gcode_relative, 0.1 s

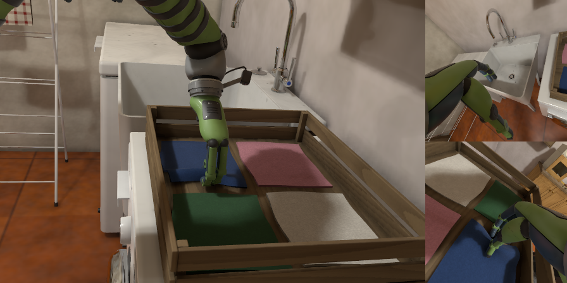R 536 -480 27, 7 7 -100, -71 -69 -10, 25, tips 15 11 146, 23 54 144, 6 49 144. L 594 -101 302, 0 0 -100, -100 0 0, 118, tips 15 27 141, 23 -110 144, 6 -110 144. Camera -60 -827 414, 79 46 -42, 54 -83 11

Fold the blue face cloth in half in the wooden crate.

T1 G91 G1 X0.0 Y0.0 Z0.0 A0.0 B0.0 C0.0 S19.0
T1 M100 (index) 0.0 -2.2 0.0
T1 M100 (middle) 0.0 -2.5 0.1
